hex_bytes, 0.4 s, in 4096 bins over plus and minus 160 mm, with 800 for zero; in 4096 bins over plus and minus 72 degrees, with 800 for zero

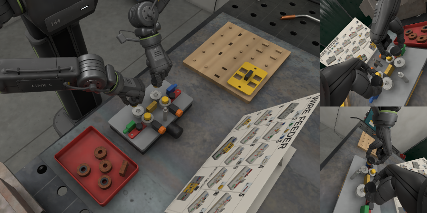R -81 642 476, -1 100 0, 91 0 41, 15, tips 13 20 104, 12 58 105, 5 38 53, -8 34 48, -18 34 44. L -15 643 553, -1 100 0, -49 -1 87, 15, tips 12 -20 104, 14 -58 105, 6 -38 52, -8 -34 48, -18 -34 43. Base. Camera 778, 0 82 58, 100 0 0

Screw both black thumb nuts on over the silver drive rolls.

801827849800800800FFF8008008008008008008008008008008008007FC80C7F38187EC847800800800FFF8167FD7F5800800800800800800800800800800800800800800800
